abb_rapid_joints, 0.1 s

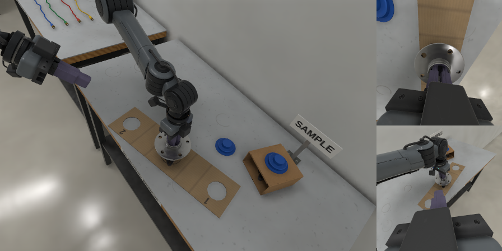R joints 34 13 -47 96 -50 -29 45, 486 141 317, 28 78 -56, 94 -34 0, 0. L joints 32 4 11 50 15 -82 -2, 586 360 91, 0 0 -100, 40 -92 0, 10. Torso joints 657. Base. Camera 954 156 710, -52 35 -78, 40 91 14
T_ROB_R: MoveAbsJ [33.5,13.1,-47.3,96.3,-49.6,-29.4,45.2], vmax, fine, tool0;
T_ROB_R: g_MoveTo 0.0;
T_ROB_L: MoveAbsJ [32.3,4.2,10.6,49.7,14.7,-81.9,-2.5], vmax, fine, tool0;
T_ROB_L: g_MoveTo 10.5;
Set_torso [657.4];
Set_base [0.0,0.0,0.0];

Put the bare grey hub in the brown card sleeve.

T_ROB_R: MoveAbsJ [33.7,12.9,-47.3,95.9,-49.4,-29.3,45.0], vmax, fine, tool0;
T_ROB_L: MoveAbsJ [32.9,4.3,10.8,48.5,14.5,-81.2,-2.4], vmax, fine, tool0;
T_ROB_L: g_MoveTo 22.0;
Set_base [0.0,-0.1,0.0];
